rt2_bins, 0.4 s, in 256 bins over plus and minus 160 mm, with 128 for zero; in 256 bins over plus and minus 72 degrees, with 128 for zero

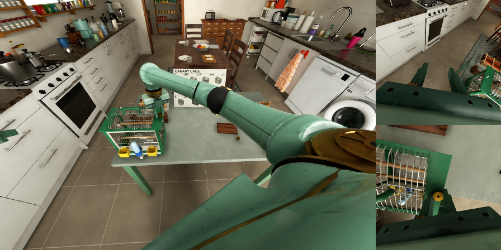R 580 -175 259, 0 0 -100, -11 -99 0, 22. L 628 331 375, 82 0 -57, 0 -100 1, 50. Base. Head -33 47. Camera 104 -42 693, 57 -36 -74, -54 -84 0

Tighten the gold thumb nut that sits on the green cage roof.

0 128 128 128 128 128 88 226 128 128 128 128 128 128 140 128 128 128 128 128
